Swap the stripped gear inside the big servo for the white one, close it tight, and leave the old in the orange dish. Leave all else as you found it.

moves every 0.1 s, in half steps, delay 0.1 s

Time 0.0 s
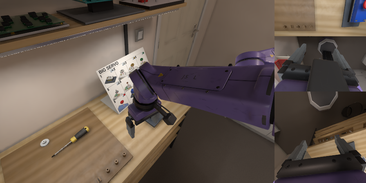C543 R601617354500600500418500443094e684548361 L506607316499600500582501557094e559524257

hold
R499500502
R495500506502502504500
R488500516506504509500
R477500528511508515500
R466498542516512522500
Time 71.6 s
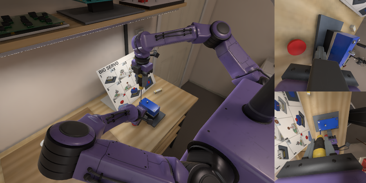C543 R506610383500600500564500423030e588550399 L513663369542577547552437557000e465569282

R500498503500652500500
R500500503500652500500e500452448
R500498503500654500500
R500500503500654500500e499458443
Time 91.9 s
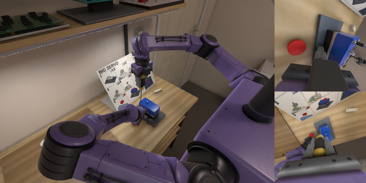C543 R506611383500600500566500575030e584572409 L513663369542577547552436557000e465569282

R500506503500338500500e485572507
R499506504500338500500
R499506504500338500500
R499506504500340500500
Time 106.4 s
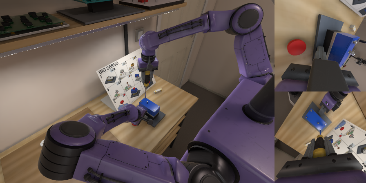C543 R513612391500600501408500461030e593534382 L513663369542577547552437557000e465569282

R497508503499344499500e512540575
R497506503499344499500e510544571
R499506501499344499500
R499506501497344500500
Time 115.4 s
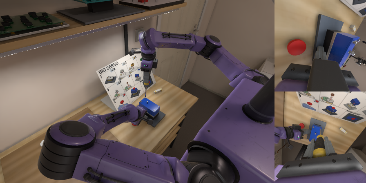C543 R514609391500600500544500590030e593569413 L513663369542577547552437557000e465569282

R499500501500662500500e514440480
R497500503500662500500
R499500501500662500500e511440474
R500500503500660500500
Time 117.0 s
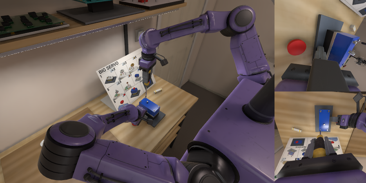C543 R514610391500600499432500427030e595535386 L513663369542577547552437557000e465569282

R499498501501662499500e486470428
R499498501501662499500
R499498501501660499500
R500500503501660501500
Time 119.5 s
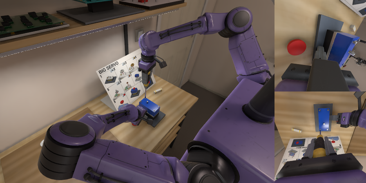C543 R513612391500600501464501407030e595541395 L513663369542577547552437557000e465569282

R500506500497338497500e503560561
R500506500499338499500
R500506500499338499500e500562552
R501506501499338499500
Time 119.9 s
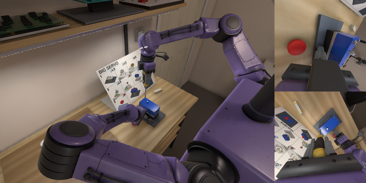C543 R513612391500600501547501412030e595549403 L513663369542577547552437557000e465569282

R501506501497338497500e495566543
R501506501499338499500
R501506501499338499500e494568536
R501506501499338499500
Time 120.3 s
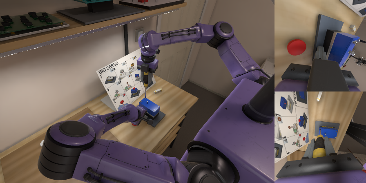C543 R513611391500600501598500478030e595558409 L513663369542577547552437557000e465569282

R501506501499338499500e489568529
R500506503499338499500
R500506503499338499500e488568521
R500506503499338499500
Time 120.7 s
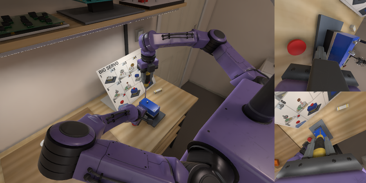C543 R513611391500600500580500560030e593568413 L513663369542577547552437557000e465569282

R500506503499338499500e486570514
R500506503497338500500
R500506503497338500500
R500506503497338500500e486570506
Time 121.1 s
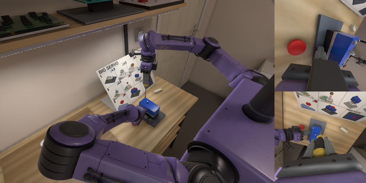C543 R513611391500600500507499600030e591577414 L513663369542577547552437557000e465569282

R500506503499338501500
R500506503499346501500e482572499
R500506503497386500500
R499506501497432500500
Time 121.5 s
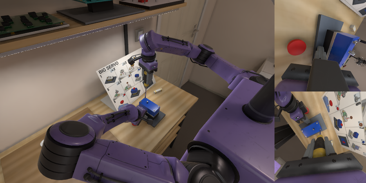C543 R514611391500600501431500572030e588586414 L513663369542577547552437557000e465569282

hold
hold
hold
hold
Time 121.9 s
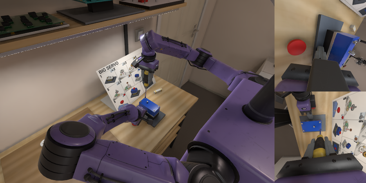C543 R514611391500600501418500557030e588588414 L513663369542577547552437557000e465569282

R499494501
R499486501499508499500
R499484501500548500500
R500486500500594500500
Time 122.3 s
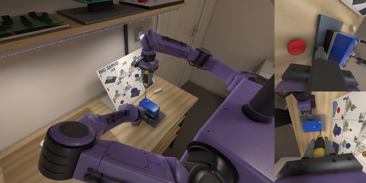C543 R513610391500600500421500561030e588586414 L513663369542577547552437558000e465569282

R499494501500632500500e517446502
R499496501500650500500
R499498501500656500500e517442497
R499500501501660501500
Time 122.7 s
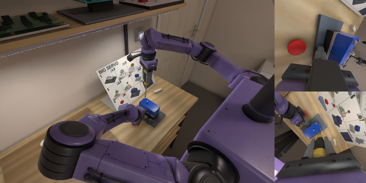C543 R513609391501600500482500598030e590577414 L513663369542577547552437557000e465569282

R500500503501660501500
R500500503501662501500e520438488
R500500503500660500500
R499500501500660500500e514442483
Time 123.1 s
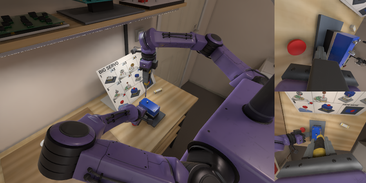C543 R514609391500600500563500578030e593567413 L513663369542577547552437557000e465569282

R497500503500660500500
R499498501500660500500e512440476
R500500503500662500500
R500498503500662500500e511442469
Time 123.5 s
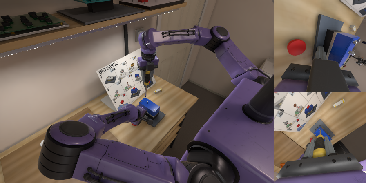C543 R513609391500600500600500504030e595558409 L513663369542577547552437557000e465569282

R500500503500662500500
R500500503500660500500
R500500503500660500500e503444456
R499498504500660500500
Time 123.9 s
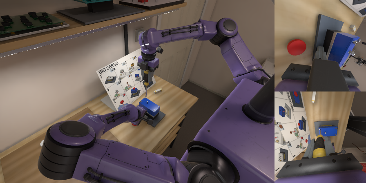C543 R514609391500600500568500427030e596548403 L513663369542577547552437557000e465569282

R499498504500662500500e499448449
R499498504500662500500
R499500501500662500500e494450442
R500500503500660500500
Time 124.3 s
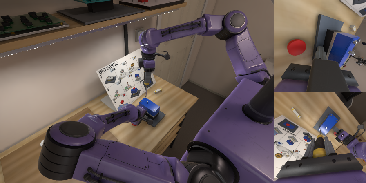C543 R514609391500600500489500401030e596540395 L513663369542577547552437557000e465569282

R500500503500660500500
R500500503501660499500e489462431
R500500503500660500500
R500500503500660500500
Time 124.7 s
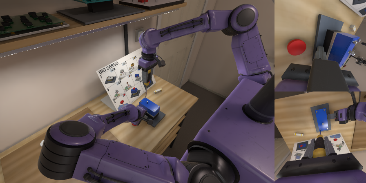C543 R514609391500600500418500443030e594534384 L513663369542577547552437557000e465569282

R499500504500662500500e483474425
R499498504500662500500
R497498503501662499500
R499498501500652500500e479488430
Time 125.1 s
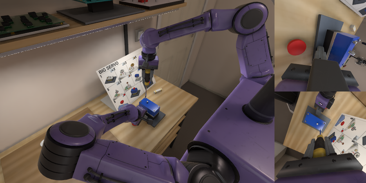C543 R514609391500600500403500525030e592530372 L513663369542577547552437557000e465569282

R499500501500612500500
R500500503501566501500
hold
hold
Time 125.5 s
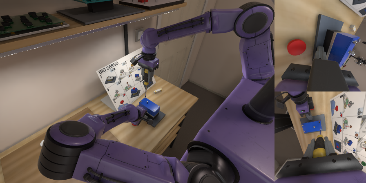C543 R514609391500600500426500568030e590529366 L513663369542577547552437557000e465569282

hold
hold
R499512501e499504510
R499522501499492499500e499506524
R497522500499452499500e507510548
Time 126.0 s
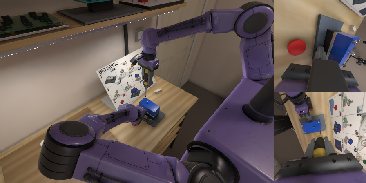C543 R514610391500600500427500568030e590530367 L513663369542577547552437557000e465569282

R496514502500406500500e513514565
R497506500500368500500e517518575
R497506503499350499500
R497506503497342500500
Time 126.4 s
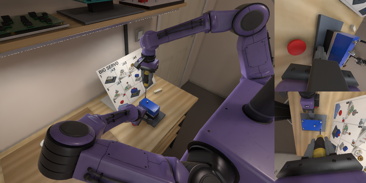C543 R513611391500600501404500528030e592531376 L513663369542577547552437557000e465569282

R497506503496340499500
R497506503497338500500
R499506501497338500500
R497506500497338500500
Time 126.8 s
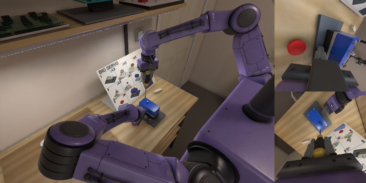C543 R513611391500600501415500447030e594536387 L513663369542577547552437557000e465569282

R497506500499338499500e507548571
R497506500497338497500
R497506500497338497500
R499506501497338497500e503558561
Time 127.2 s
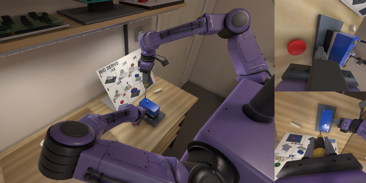C543 R513611391500600501485501401030e595542396 L513663369542577547552437557000e465569282

R500506500497338500500
R500506500497338500500
R500506500499338499500e498562548
R500506500499338499500
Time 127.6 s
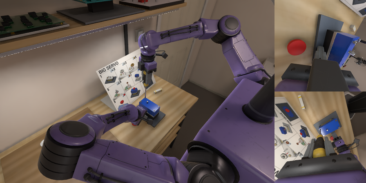C543 R513611391500600501565501424030e595551404 L513663369542577547552437557000e465569282

R500506500499336499500e494566541
R501506501499336499500
R501506501499338499500e492568534
R501506501499338499500
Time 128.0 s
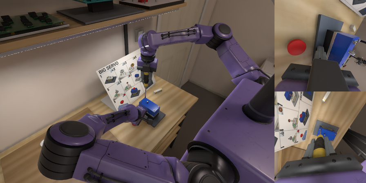C543 R513611391500600500600500500030e594560410 L513663369542577547552437557000e465569282

R501506501499338499500
R501506501499338499500e488568521
R501506501499338499500
R500506503499338499500
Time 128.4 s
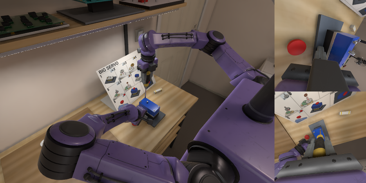C543 R513611390500600501566499575030e593569413 L513663369542577547552437557000e465569282

R500506503497338500500e488570513
R500506503497338500500
R500506503499336501500e485576507
R500506503499336501500
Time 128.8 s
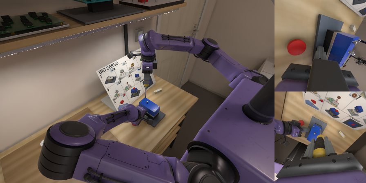C543 R513611391501600500487500599030e590579414 L513663369542577547552437557000e465569282

R500506503497344500500
R497506503497386500500
R499506501497432500500
hold
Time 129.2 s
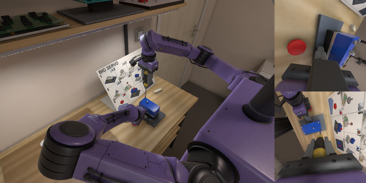C543 R514611391500600500423500563030e588586414 L513663369542577547552437557000e465569282

hold
hold
hold
R497494500
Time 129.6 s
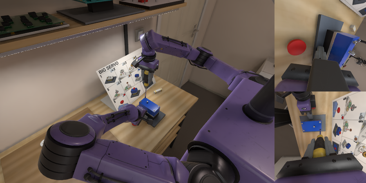C543 R514611391500600500418500557030e588586414 L513663369542577547552437557000e465569282

R497486500500508500500
R497484500500546500500e506474500
R500486500500594500500e508460500
R501494501500632500500e516448501
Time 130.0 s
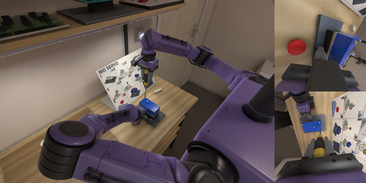C543 R513609391500600500430500571030e588583414 L513663369542577547552437557000e465569282

R499498501500650500500
R499498501500656500500e520438497
R499498501500660500500
R500498503500660500500
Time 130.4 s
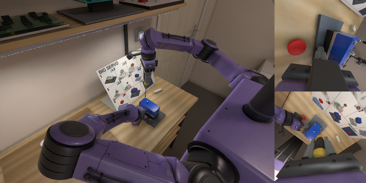C543 R513609391501600500503500600030e591574414 L513663369542577547552437557000e465569282

R500500503501662501500e518438487
R500500503501660501500
R500500503500660500500
R500500503500660500500e512440479
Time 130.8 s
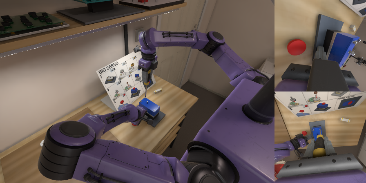C543 R514609391500600500578500563030e594564412 L513663369542577547552437557000e465569282

R499500501500662500500
R499500501500662500500e508442472
R500500503500662500500
R500498503500660500500e508444463
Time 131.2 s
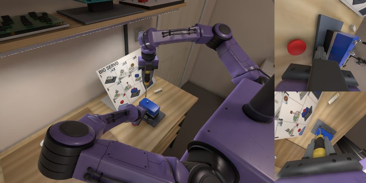C543 R514609391500600500598500482030e596555407 L513663369542577547552437557000e465569282

R500498503500660500500
R499500504500660500500e503446456
R499500504500662500500
R499500501500662500500e499448449
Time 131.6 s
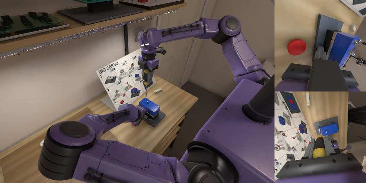C543 R514609391500600500551500414030e596546401 L513663369542577547552437557000e465569282

R499500501500662500500
R500500503500660500500
R500500503500660500500e493454435
R500498503500660500500
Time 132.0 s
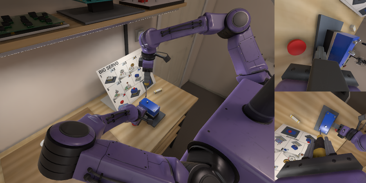C543 R514609391500600500468500405030e596538391 L513663369542577547552437557000e465569282

R500498503500660500500
R499498504500660500500e486466428
R499500504500660500500
R497500503500662500500e481476430
